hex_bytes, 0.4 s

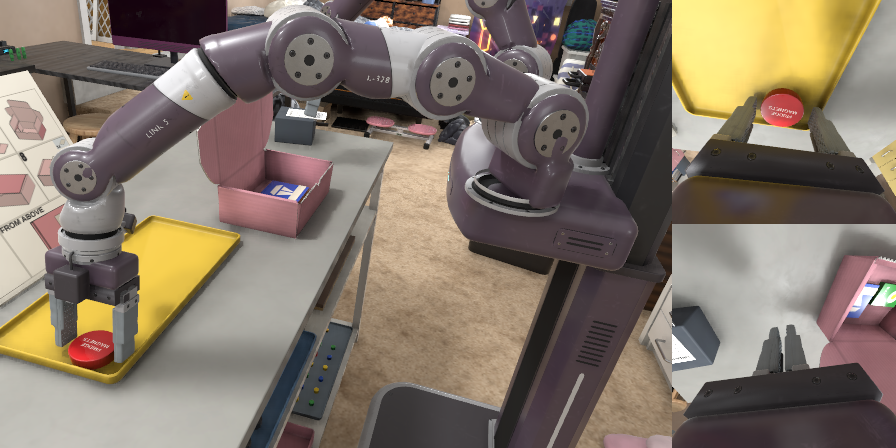R -30 338 1208, -19 97 -17, 10 -15 -98, 10. L -264 455 479, -4 99 -17, 97 0 -25, 73. Base. Camera 1283, 5 47 88, 100 -10 0

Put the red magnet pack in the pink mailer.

7FC803802800800800E4C814807853800800800381800800800
